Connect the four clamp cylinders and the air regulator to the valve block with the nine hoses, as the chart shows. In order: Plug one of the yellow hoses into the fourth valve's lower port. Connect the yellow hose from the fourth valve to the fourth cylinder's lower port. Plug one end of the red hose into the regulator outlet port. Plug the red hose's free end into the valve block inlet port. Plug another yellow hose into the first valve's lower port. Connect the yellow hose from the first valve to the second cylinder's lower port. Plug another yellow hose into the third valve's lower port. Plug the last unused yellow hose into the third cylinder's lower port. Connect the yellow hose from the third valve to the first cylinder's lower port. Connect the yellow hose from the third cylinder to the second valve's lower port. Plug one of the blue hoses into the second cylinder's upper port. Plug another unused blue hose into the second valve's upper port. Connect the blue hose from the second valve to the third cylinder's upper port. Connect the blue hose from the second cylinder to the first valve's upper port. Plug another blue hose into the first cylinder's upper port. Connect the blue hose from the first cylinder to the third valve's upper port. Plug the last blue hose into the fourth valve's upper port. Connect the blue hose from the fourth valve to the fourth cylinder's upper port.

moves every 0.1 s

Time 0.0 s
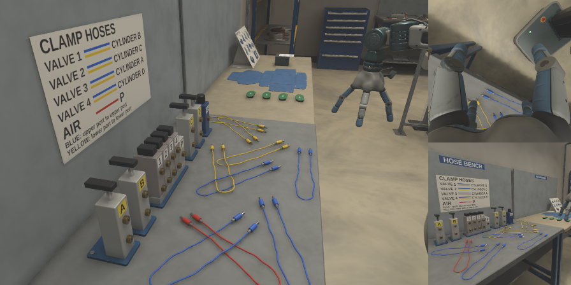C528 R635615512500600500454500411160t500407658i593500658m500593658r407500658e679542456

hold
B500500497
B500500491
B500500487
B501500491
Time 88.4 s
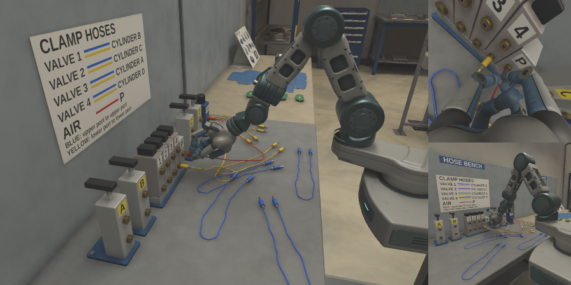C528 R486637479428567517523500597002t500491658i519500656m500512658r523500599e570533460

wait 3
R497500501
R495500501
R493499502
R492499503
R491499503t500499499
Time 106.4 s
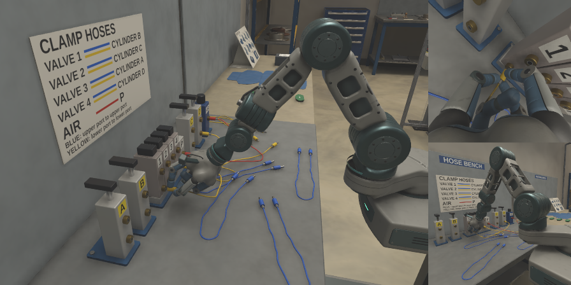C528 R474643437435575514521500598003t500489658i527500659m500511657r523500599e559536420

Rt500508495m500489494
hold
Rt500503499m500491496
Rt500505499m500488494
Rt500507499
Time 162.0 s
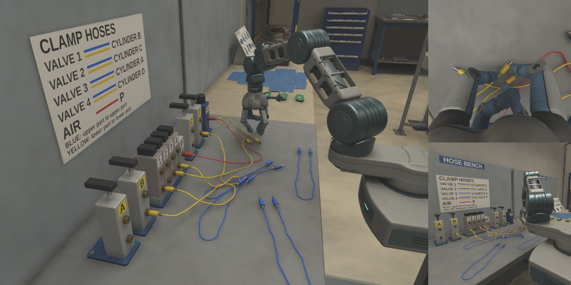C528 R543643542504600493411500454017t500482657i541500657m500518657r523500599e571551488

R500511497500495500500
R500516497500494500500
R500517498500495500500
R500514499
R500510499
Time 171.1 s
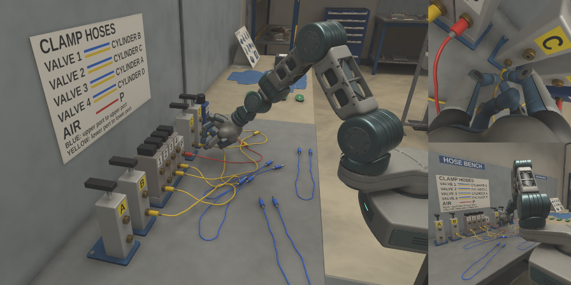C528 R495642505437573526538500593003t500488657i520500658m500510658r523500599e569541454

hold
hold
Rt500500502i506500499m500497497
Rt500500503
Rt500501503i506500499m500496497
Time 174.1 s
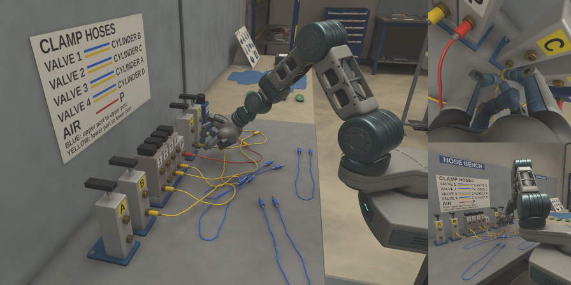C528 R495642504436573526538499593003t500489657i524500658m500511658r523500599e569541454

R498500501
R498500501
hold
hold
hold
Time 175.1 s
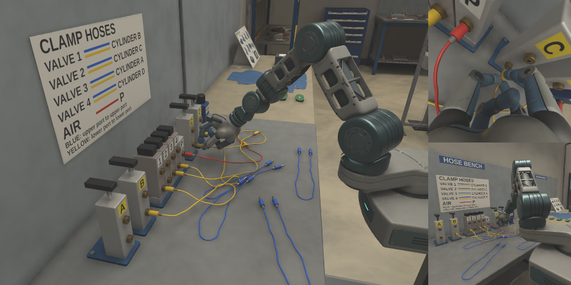C528 R493642505437573526538500592003t500489657i524500658m500511658r523500599e568541454

R495499501
Rt500499502m500495498
Rt500498502m500492495
R497500501t500499502m500490494
Rm500488493
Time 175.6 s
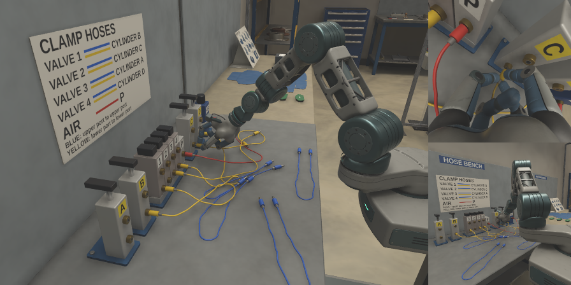C528 R493642505437573526538500592004t500487659i524500658m500510657r523500599e568542454

Rt500502500m500486492
Rt500507498
Rt500511496
Rt500514494
Rt500515492
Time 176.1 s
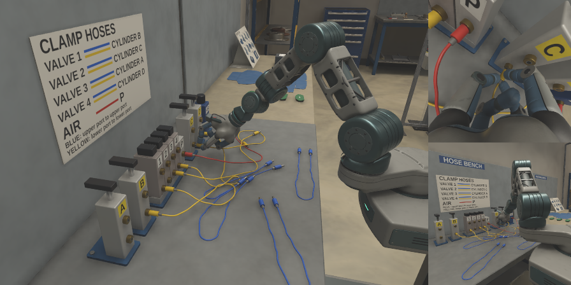C528 R493642504437573526538500593002t500489659i524500658m500511658r523500599e568542454

Rt500516490m500486492
Rt500514490m500486492
hold
hold
hold
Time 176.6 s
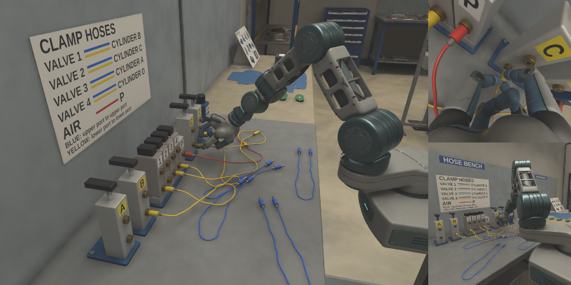C528 R492642505437573526538500593002t500491656i524500658m500513658r523500599e567542454

hold
R497500501
R495500502
R494500502
R493500502
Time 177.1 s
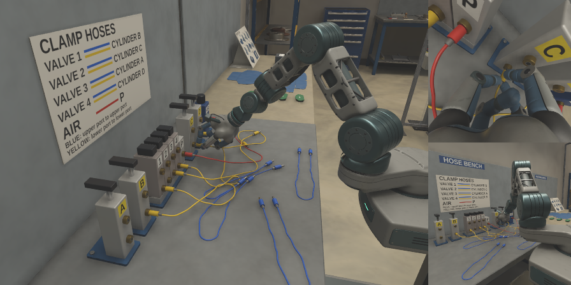C528 R492642505437573526538500592002t500492656i524500658m500514658r523500599e567542454

R492499502
R491499503
R490499503
R490499502
R492499502
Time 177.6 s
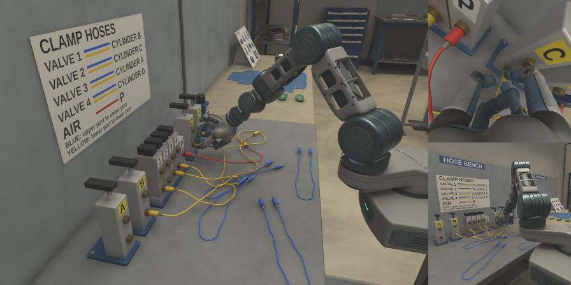C528 R490643505437573526538500592002t500493655i524500658m500514659r523500599e566543455

R492498502
R492499502
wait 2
R496499501
R499499500
R502499499
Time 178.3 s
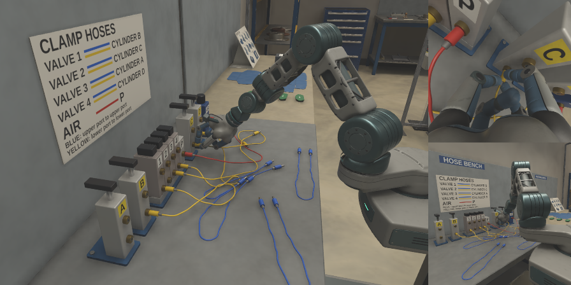C528 R490643505437573526538500592002t500493655i524500658m500514659r523500599e566542455

R504499498
R504499499
hold
Rt500495504m500485492
Rt500493506m500487494
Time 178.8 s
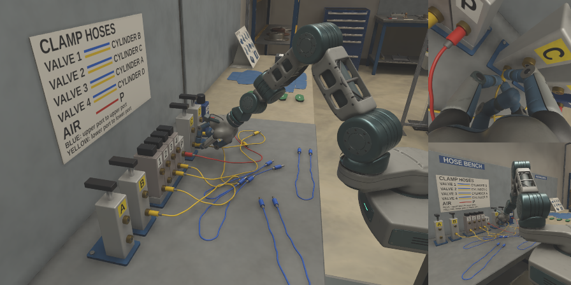C528 R491642505436572526538500593003t500492656i524500658m500514659r523500599e567542454

Rt500494505m500488494
Rt500488503m500506501
Rt500491499m500506500
Rt500491499m500506500
Rt500500497m500506500
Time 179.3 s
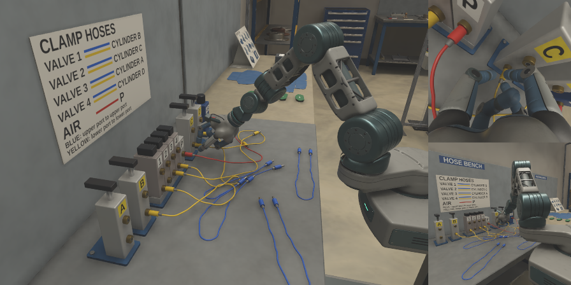C528 R492642505436573526538500593020t500477660i524500658m500516658r523500599e567542454

Rt500503498m500502501
Rt500505498m500501500
Rm500499500
hold
hold
Rt500501500
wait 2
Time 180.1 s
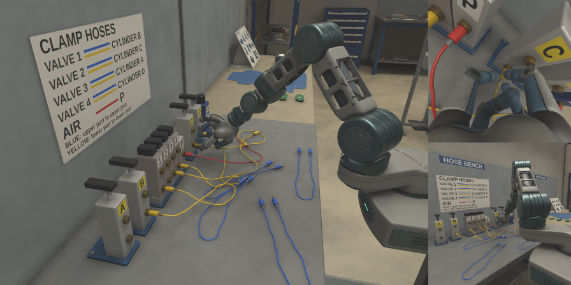C528 R492642505436573526538500593017t500482658i524500658m500518658r523500599e567542454

R508490498
R517480499500498499500
R529473509502493494500
R537474522504487488500
R541479534505481484500
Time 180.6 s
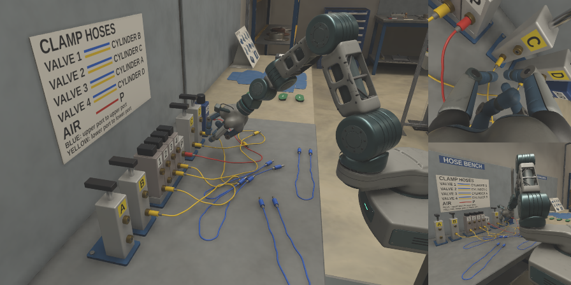C528 R503633509440577523529493596016t500482658i524500658m500518658r523500599e575535453

R541485541505477482500
R540489545505475481500
R540492546504474482500
R540495547502473483500
R540497547501472484500
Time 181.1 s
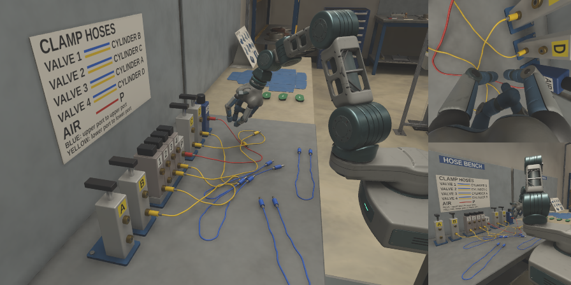C528 R524627531460591508481483597016t500482658i524500658m500518658r523500599e580536470

R540500547500471485500
R540503546499471486500
R539509545497471487500e505533556
R535516542496473488500
R523525527497482492500
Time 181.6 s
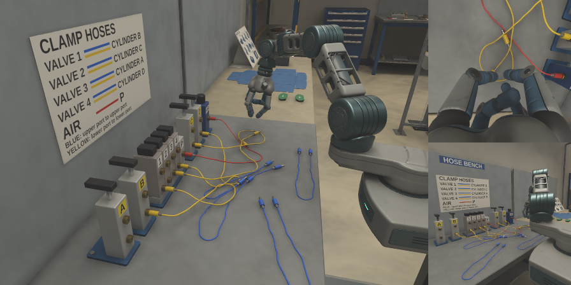C528 R545631554484598490433497574016t500482658i524500658m500518658r523500599e584550498

R510530512499491497500
R501526501500497499500
R498518499
R499509500
R499503500
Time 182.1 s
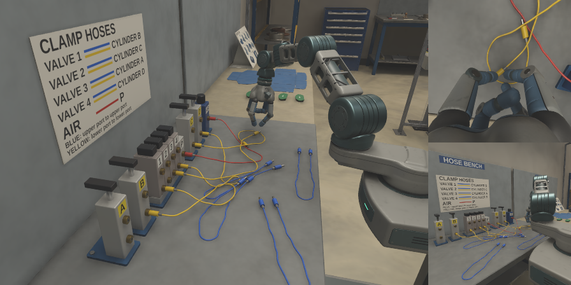C528 R548642557488598487427500568016t500482658i524500658m500518658r523500599e582557503

hold
hold
hold
Ri506500499
hold
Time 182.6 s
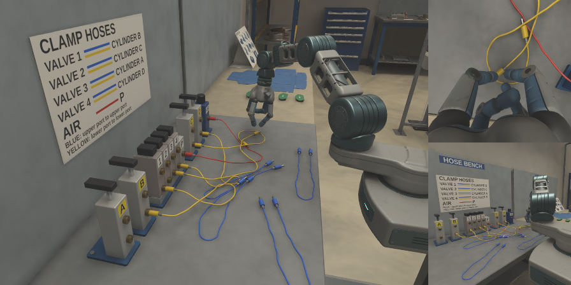C528 R547642557488599488427500568016t500482658i527500657m500518658r523500599e582557502

Ri507500500
Ri509500501
Ri509500501
Ri509500500
hold
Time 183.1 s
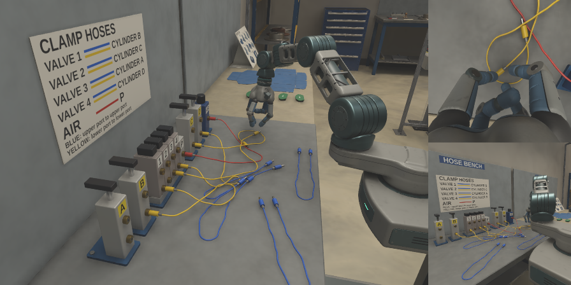C528 R547642557488599488427500568016t500482658i539500658m500518658r523500599e582557502

hold
hold
R500505498500503500500
R499511497500505500500
R498516496500507500500
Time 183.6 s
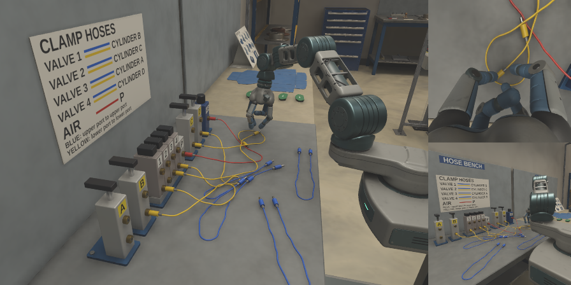C528 R547645556488599488430500572016t500482658i541500657m500518658r523500599e582557502

R498517496500507500500
R499514498
R500510499500502500500
R500506500
R500504500
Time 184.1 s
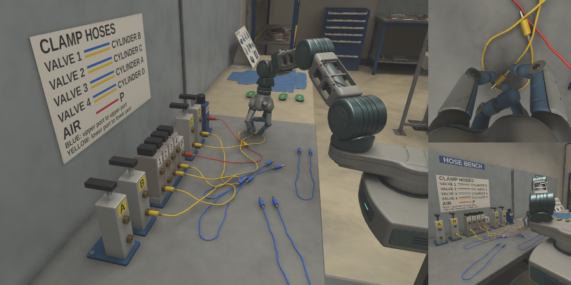C528 R547651555487599489435500576016t500482658i541500657m500518658r523500599e581559502

hold
hold
hold
Rt500503500m500498500
hold
Rt500503500m500498500
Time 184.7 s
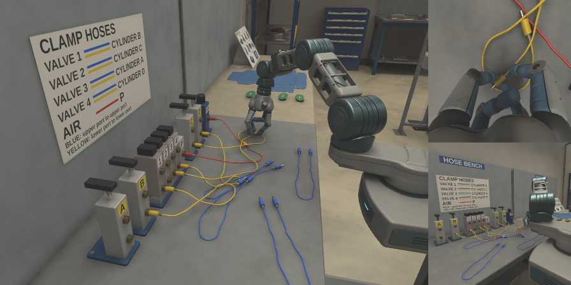C528 R547651555487599489435500576013t500484658i541500657m500517658r523500599e581559502

Rt500504500m500498500
Rm500498500
Rm500498500
Rm500498500
Rt500501499m500498500
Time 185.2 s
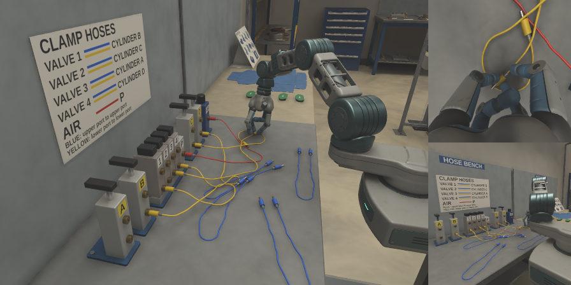C528 R547651555487599489435500576008t500488658i541500657m500515658r523500599e581559502

Rm500498500
Rt500502499m500497500
Rt500502499m500497499
Rm500495498
hold
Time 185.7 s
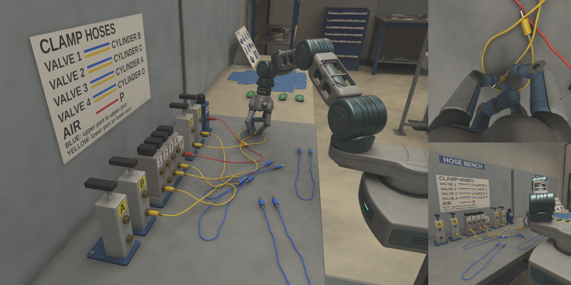C528 R547651555487599489435500576006t500489657i541500657m500514659r523500599e581559502

R500500499500498500500
R498500498500495500500
R495500495500489500500
R492500493500481499500
R489500491500476499500
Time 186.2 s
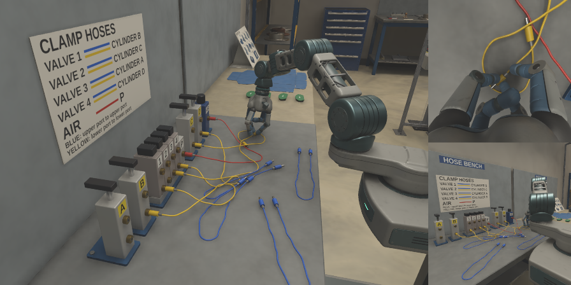C528 R545651553489599487423500564005t500489657i541500657m500513658r523500599e579560502

R488500490500475500500
R490500491500478501500
R493500493500483500500
R496500496500490500500
hold
